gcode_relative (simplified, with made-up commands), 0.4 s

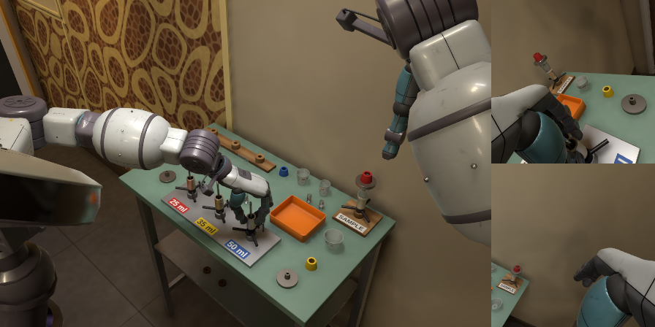R 678 -143 544, 0 0 -100, 100 0 0, 119, tips 21 -13 152, 30 130 154, 6 130 155. L 640 215 95, -2 -2 -100, -87 49 1, 16, tips 21 -38 153, 34 -74 155, 9 -75 155. Base. Camera 120 -386 934, 50 59 -63, 75 -66 -2

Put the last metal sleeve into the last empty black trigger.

T2 G91 G1 X0.1 Y0.1 Z-7.6 A0.0 B0.0 C0.0 S1.5
